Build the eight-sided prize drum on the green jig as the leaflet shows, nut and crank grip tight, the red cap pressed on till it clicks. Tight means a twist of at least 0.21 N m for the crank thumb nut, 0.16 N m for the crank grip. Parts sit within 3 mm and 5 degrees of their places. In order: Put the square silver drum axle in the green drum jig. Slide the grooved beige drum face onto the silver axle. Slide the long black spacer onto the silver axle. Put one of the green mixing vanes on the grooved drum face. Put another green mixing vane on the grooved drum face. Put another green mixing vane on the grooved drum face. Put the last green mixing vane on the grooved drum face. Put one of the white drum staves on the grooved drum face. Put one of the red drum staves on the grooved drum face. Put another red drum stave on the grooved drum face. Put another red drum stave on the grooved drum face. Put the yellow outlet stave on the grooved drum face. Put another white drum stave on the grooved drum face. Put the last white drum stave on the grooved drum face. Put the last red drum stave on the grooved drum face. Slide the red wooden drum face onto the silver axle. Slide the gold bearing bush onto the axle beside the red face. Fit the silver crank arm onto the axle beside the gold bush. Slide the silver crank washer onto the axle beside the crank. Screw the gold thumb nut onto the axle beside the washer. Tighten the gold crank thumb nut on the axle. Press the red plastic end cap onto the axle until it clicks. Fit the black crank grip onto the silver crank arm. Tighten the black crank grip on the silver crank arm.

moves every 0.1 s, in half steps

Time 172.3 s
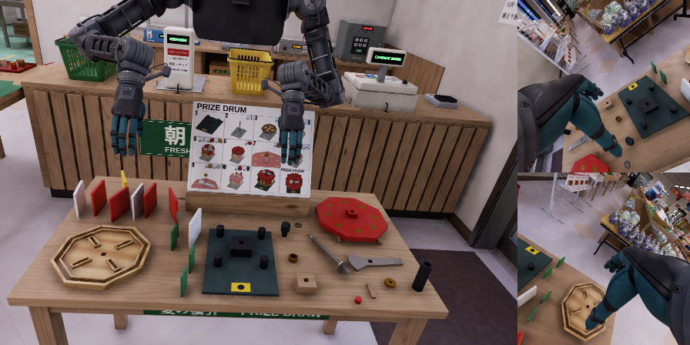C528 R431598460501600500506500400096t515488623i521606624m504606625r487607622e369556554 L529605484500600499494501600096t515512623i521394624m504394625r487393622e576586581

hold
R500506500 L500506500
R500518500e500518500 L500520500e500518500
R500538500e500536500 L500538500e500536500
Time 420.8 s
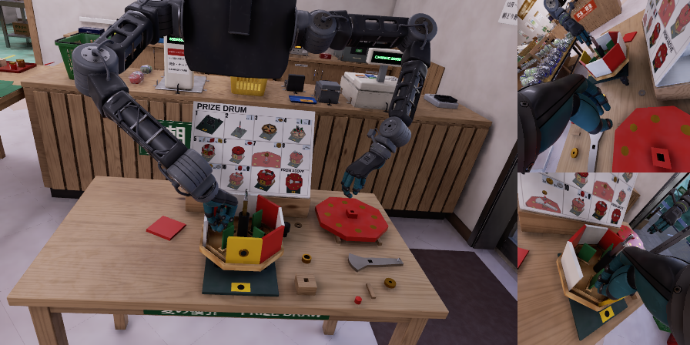C528 R487643439498600496570504571000t515544624i524550625m505550624r490543556e408558468 L588638490500600500585500553016t515469624i524438625m506438625r490460566e630526559

R501502503
R500504500
R500508500
R500512500
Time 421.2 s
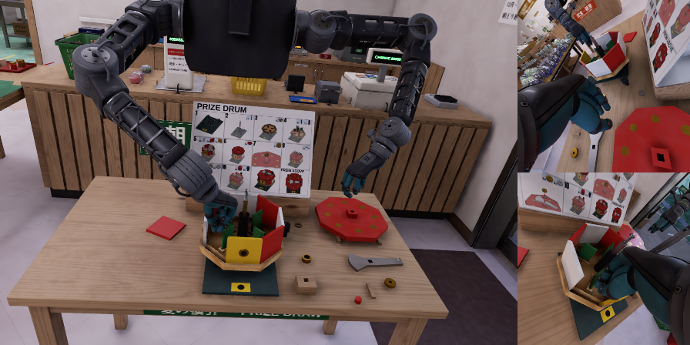C528 R487644439498600496570505571000t515544624i524550625m505550624r490543556e408559468 L588638490500600500585500553016t515469624i524438625m506438625r490460566e630526559

R500512500
R500512500
R500508500
hold
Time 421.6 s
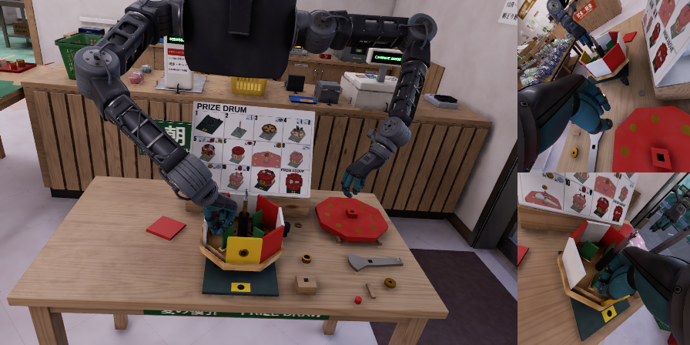C528 R487646439498600496570504571000t515544624i524550625m505550624r490543556e408560468 L588638490500600500585500553016t515469624i524438625m506438625r490460566e630526559

R500502500
hold
hold
hold
R500490500t501509496i498496498m500497498r500500501 L500492500
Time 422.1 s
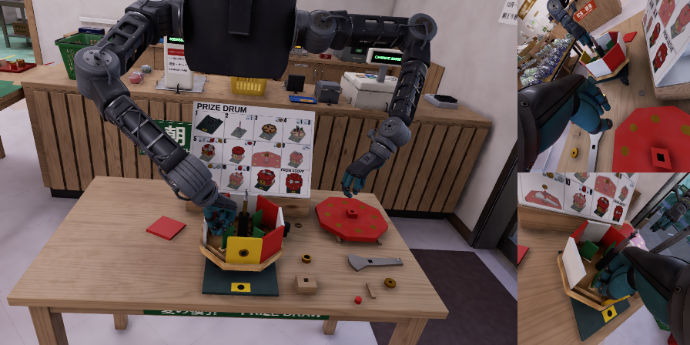C528 R487646439498600496570504571000t515544624i524550625m505550624r490543556e409560468 L588638490500600500585500553016t515469624i524438625m506438625r490460566e630526559

R500478500t500495500i500507501m501508501r500498504 L500480500
R501460498t500480501i501517501m501517501r500498508e488472493 L500460500
R500450500t500476501i501519500m501520501r500500507 L500446500
R500452500i499515499m500517500r500499506 L500436500
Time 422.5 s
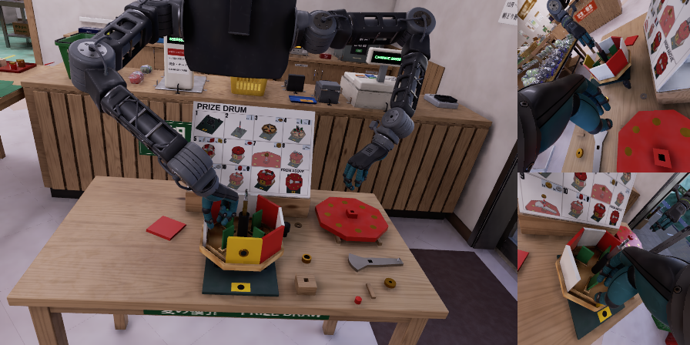C528 R487638439498600496570505571028t515525625i525567626m507568625r490542563e406556467 L588629490500600500585500553016t515469624i524438625m506438625r490460566e629522562

R500468500500500500500i499510499 L500438500
R500484500 L500452500
L500470500
L500486500
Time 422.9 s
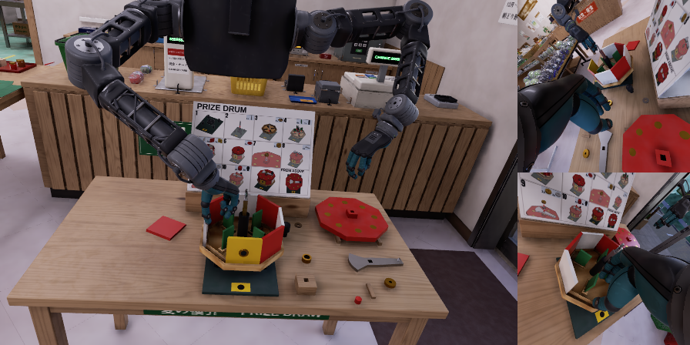C528 R487635439498600495570505571040t515520624i524574625m506574625r490540566e405554467 L588620491500600500585500553016t515469624i524438625m506438625r490460566e627516567

hold
hold
hold
B500500497
B500500489
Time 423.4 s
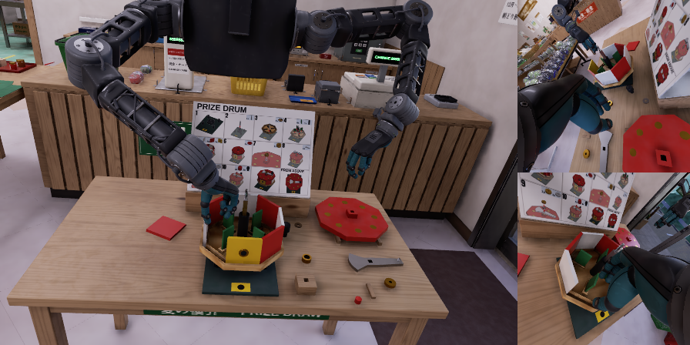C528 R487635439498600496570505571040t515519624i524574625m506574625r490540566e405554467 L587620490500600500585500552016t515469624i524438625m506438625r490460566e627516567

B500500476
B500500463
B500500450
B500500440
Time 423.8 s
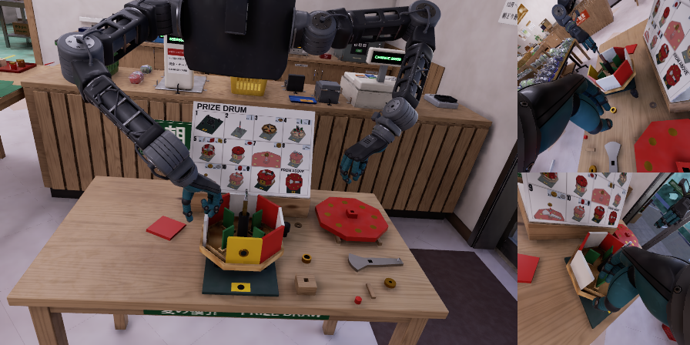C528 R473635440497600496578505563040t515519624i524574625m506574625r490540566e397554475 L579620479500600500591500542016t515469624i524438625m506438625r490460566e628516554

B500500431
B500500425
B500500420
B500500418
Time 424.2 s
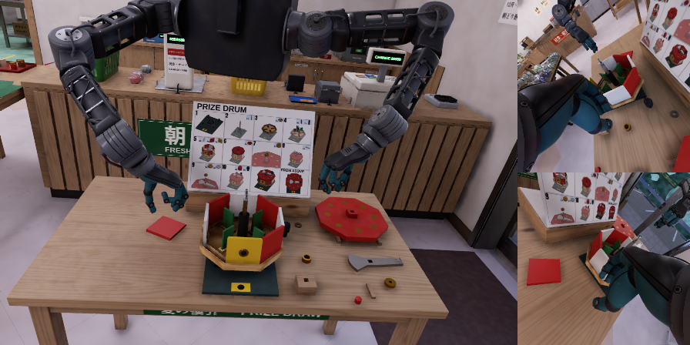C528 R449635445497600496589505545040t515519624i524574625m506574625r490540566e382554496 L561620461500600500598500522016t515469624i524438625m506438625r490460566e624516525

B500500417
B500500420
B500500424
B500500431
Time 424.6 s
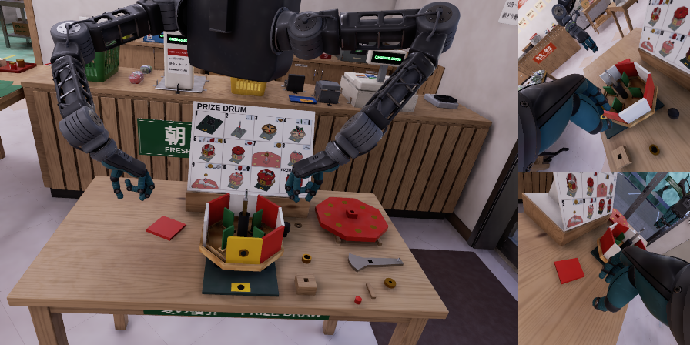C528 R428635455496600497596505526040t515519624i524574625m506574625r490540566e371554521 L541620448500600500600500502016t515469624i524438625m506438625r490460566e614516495

B500500440
B500500450
L500500500 B500500462
B500500474
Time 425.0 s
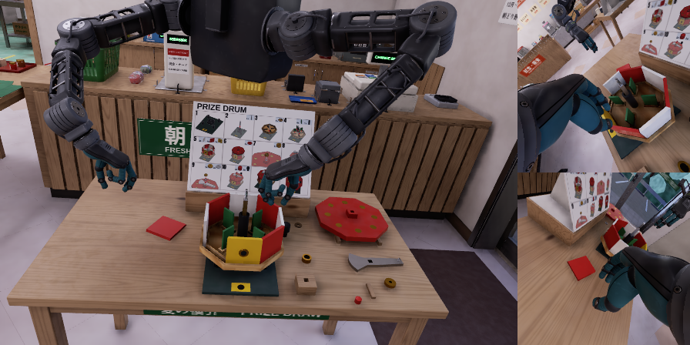C528 R413635465496600498599505511040t515519624i524574625m506574625r490540566e367554539 L524620442500600500599500487016t515469624i524438625m506438625r490460566e603516476

B500500487
hold
hold
R500492500t500497500i500503500m500503500 B500500500
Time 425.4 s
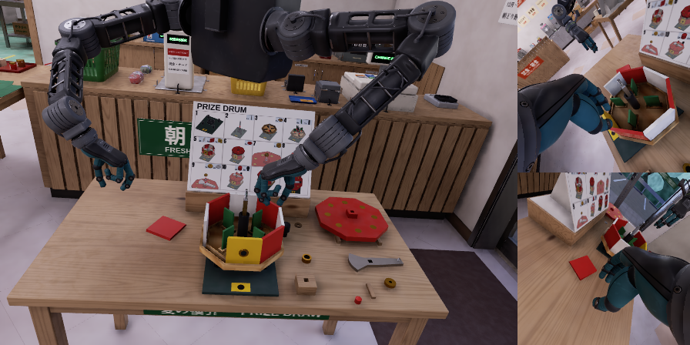C528 R412635466496600498599505509040t515519624i524574625m506574625r490540566e367554541 L521620441500600500599500485016t515469624i524438625m506438625r490460566e602516474

R500486500t500485500i500515500m500515500
R500488500t500473500i500526500m500527500
Rt500476500i500524500m500527500
R500498500t500483498
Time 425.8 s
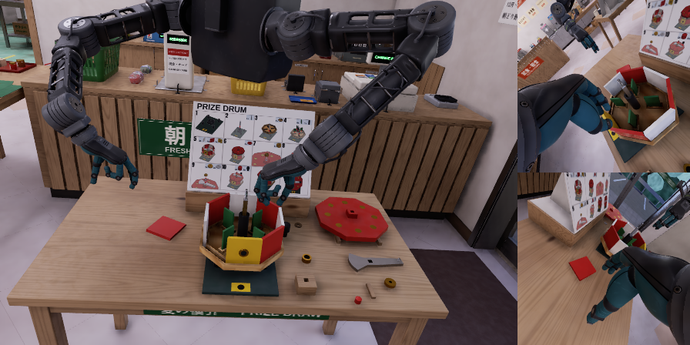C528 R411633467496600498599505509095t515493625i524602625m506602626r490540566e366553542 L521620441500600500599500485016t515469624i524438625m506438625r490460566e601516474

Ri500506499
Ri500503499m500502500
hold
R503502499t500499500
R507504500
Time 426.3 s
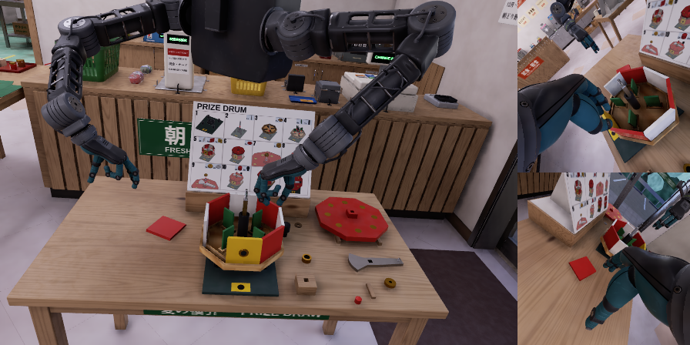C528 R411633467496600498599505509096t515488623i524606624m506606625r490540566e366553542 L521620441500600500599500485016t515469624i524438625m506438625r490460566e601516474

R518510501498498499500e504516500
R528518503499498497500e510532503
R539524504499498497500e514542504
R549526503498498496500e519548504
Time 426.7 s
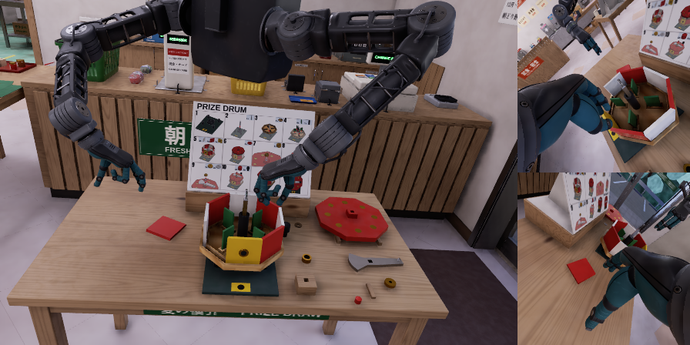C528 R417636467497600497599503510096t515488623i524606624m506606625r490540566e368558542 L521620441500600500599500485016t515469624i524438625m506438625r490460566e601516474

R558530504e523556509
R562534504496500495500e528566512
R566534506496502495500e534572518
R564534505494506494500e538576522
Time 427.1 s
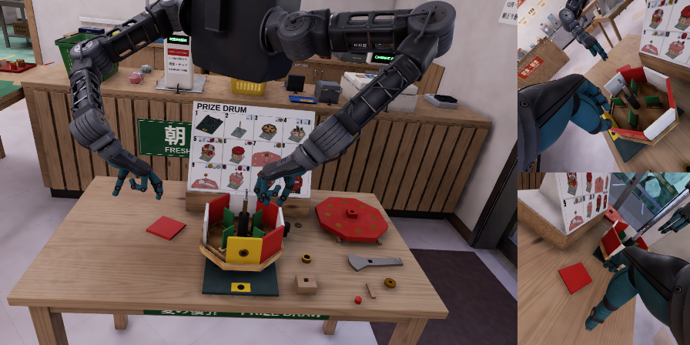C528 R429642468500600495599501510096t515488623i524606624m506606625r490540566e374571544 L521620441500600500599500485016t515469624i524438625m506438625r490460566e601516474

R564534505494508494500e544580528
R561536503494512494500e551582532
R553534505496516495500e554578539
R544534507498520496500e558574543
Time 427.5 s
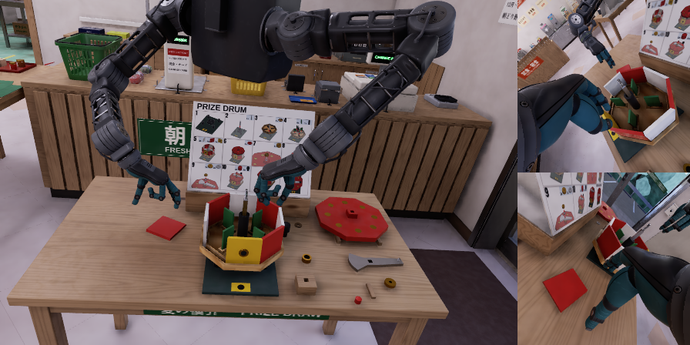C528 R441649469503600492600497502096t515488623i524606624m506606625r490540566e384587550 L521620441500600500599500485016t515469624i524438625m506438625r490460566e601516474

R533534510499524497500e559570549
R525536512501526498500e561564550
R515538514501526498500e560556552
R508540518504526500500e558548551
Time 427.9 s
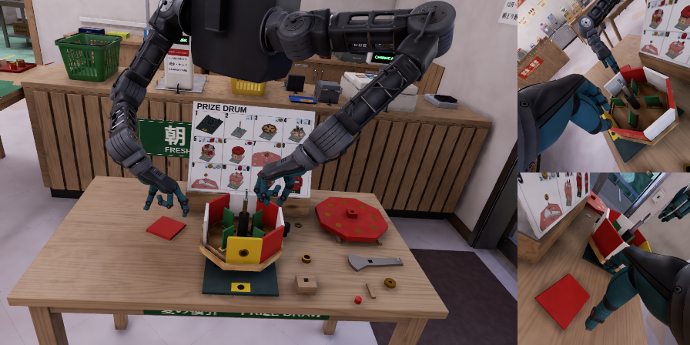C528 R446657471504600492599495485096t515488623i524606624m506606625r490540566e396600560 L521620441500600500599500485016t515469624i524438625m506438625r490460566e601516474

R500540523506526501500e555540549
R496538526506524501500e552532547
R495534525506522501500e545526542
R493530524507520504500e538520534
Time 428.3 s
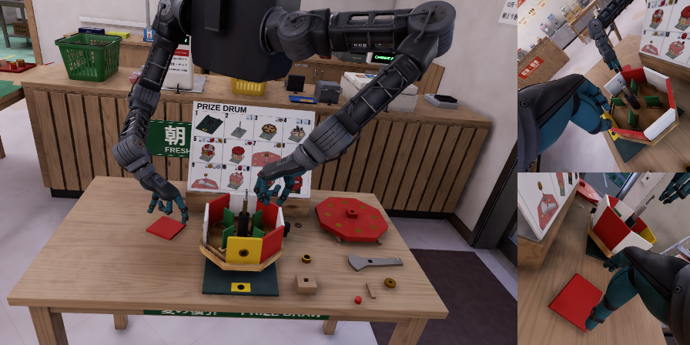C528 R446664475503600495595496470096t515488623i524606624m506606625r490540566e406607570 L521620441500600500599500485016t515469624i524438625m506438625r490460566e601516474

R492526521507516504500e530516527
R494518515503510502500e521510519
R495510509502506501500e512506512
R498504503
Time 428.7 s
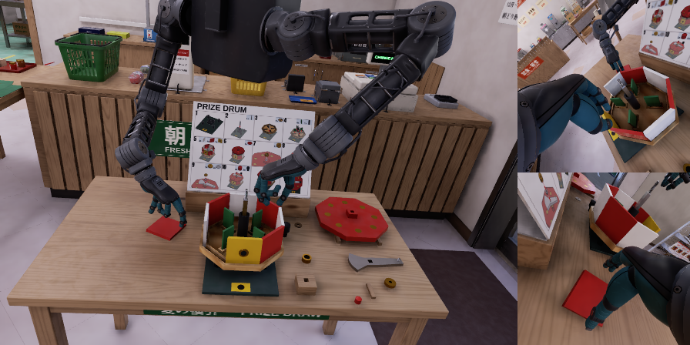C528 R444669480501600499592499460096t515488623i524606624m506606625r490540566e411609574 L521620441500600500599500485016t515469624i524438625m506438625r490460566e601516474

hold
hold
R500512500
R499524502
R499532502
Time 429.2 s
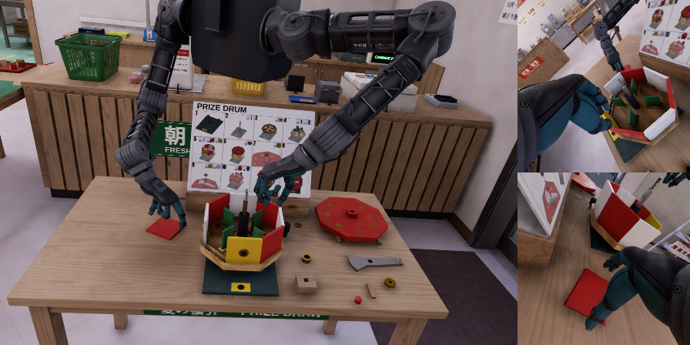C528 R444670480500600499591499460096t515488623i524606624m506606625r490540566e411609574 L521620441500600500599500485016t515469624i524438625m506438625r490460566e601516474

R499532502
R500528500
R500522500
R500514500
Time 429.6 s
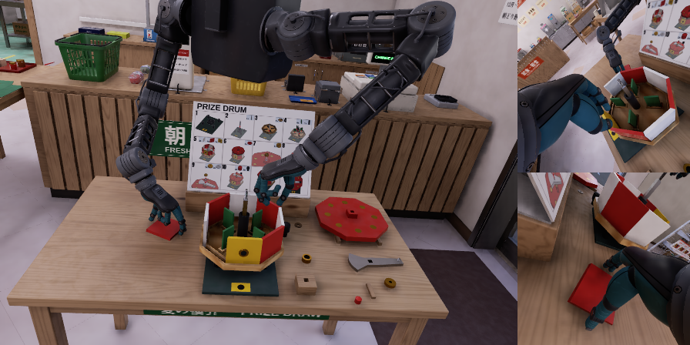C528 R444676480500600500591500460096t515488623i524606624m506606625r490540566e412609573 L521620441500600500599500485016t515469624i524438625m506438625r490460566e601516474

hold
hold
Rt500507501i500495501m500495500
hold
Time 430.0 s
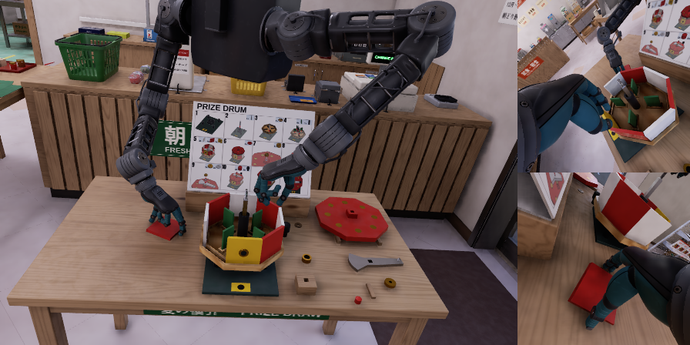C528 R444677480500600499591499460096t515489623i524605625m507606625r490540566e412609573 L521620441500600500599500485016t515469624i524438625m506438625r490460566e601516474

Rt500508501i500493501m500495500
Rt500504501i500495500m500495500
Rm500495500
Rt500499501i499500500m500499500
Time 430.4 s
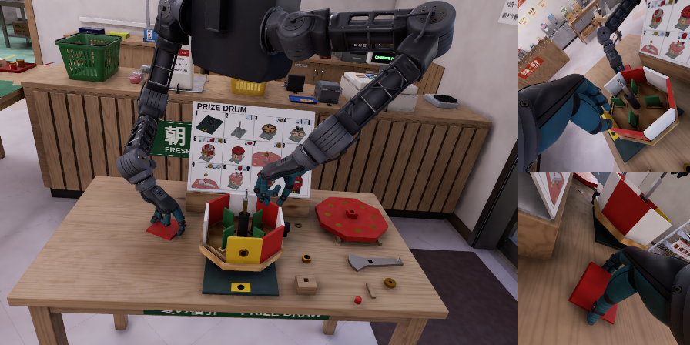C528 R444677480500600499591499460089t515495624i524598625m506600625r490540566e412609573 L521620441500600500599500485016t515469624i524438625m506438625r490460566e601516474

Rt500502502i500499501r500500498
Rt500502501r500500497
Rt500502500i500497500m500498500
Rr500500497
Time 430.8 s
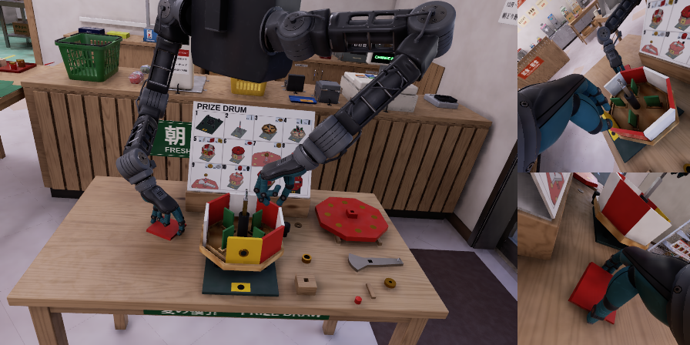C528 R444677480500600499591499460089t515495625i524598625m506600625r490540563e412609573 L521620441500600500599500485016t515469624i524438625m506438625r490460566e601516474

Rr500501498
Rt500504501i500497501m500498501
Rm500497501r500501499
hold
R494502506502502501500
